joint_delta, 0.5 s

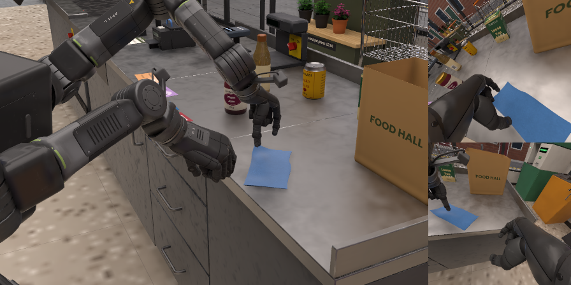R joints 107 23 -86 103 -110 61 -100, 510 79 117, -11 41 -91, 97 25 0, 27, tips 15 18 125, 15 76 125, 6 44 74, -10 40 66, -21 39 59. L joints -35 140 32 99 88 -78 123, 539 369 73, 5 -5 -100, -25 -97 3, 44, tips 15 -6 124, 15 -87 125, 7 -44 74, -10 -40 66, -22 -39 59. Torso joints 185. Camera 828 -712 568, -33 85 -42, 93 36 -2

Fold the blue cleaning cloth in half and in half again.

R502500501501501502501501t500500500i500500500m500500499r500500500l501500500 L351560603366539364632499t500500500i500500500m500500500r500500500l500499500 T499
